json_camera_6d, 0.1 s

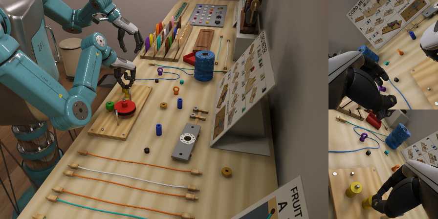R -150 -99 1104, 1 81 59, 93 -23 30, 4, tips 17 33 124, 16 59 125, 6 45 63. L -143 -255 1163, 1 81 59, -99 -6 10, 32, tips 15 -23 124, 22 -70 125, 4 -71 125. Base. Camera 643, -1 -81 -59
{"right": {"position": [-0.150, -0.099, 1.104], "rotation": [-0.378, -0.546, 0.748, 0.926, -0.230, 0.299], "gripper": 0.004, "thumb": [0.017, 0.033, 0.124], "index": [0.016, 0.059, 0.125], "middle": [0.006, 0.045, 0.063]}, "left": {"position": [-0.143, -0.255, 1.163], "rotation": [-0.118, 0.584, -0.803, -0.993, -0.058, 0.104], "gripper": 0.032, "thumb": [0.015, -0.023, 0.124], "index": [0.022, -0.070, 0.125], "middle": [0.004, -0.071, 0.125]}, "base": [0.000, 0.000, 0.000]}

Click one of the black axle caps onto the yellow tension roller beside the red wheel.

{"right": {"position": [-0.150, -0.099, 1.105], "rotation": [-0.377, -0.546, 0.748, 0.926, -0.230, 0.299], "gripper": 0.000, "thumb": [0.018, 0.050, 0.118], "index": [0.018, 0.042, 0.119], "middle": [0.006, 0.045, 0.063]}, "left": {"position": [-0.143, -0.255, 1.163], "rotation": [-0.118, 0.584, -0.803, -0.993, -0.058, 0.104], "gripper": 0.032, "thumb": [0.015, -0.023, 0.124], "index": [0.022, -0.070, 0.125], "middle": [0.004, -0.071, 0.125]}, "base": [0.000, 0.000, 0.000]}
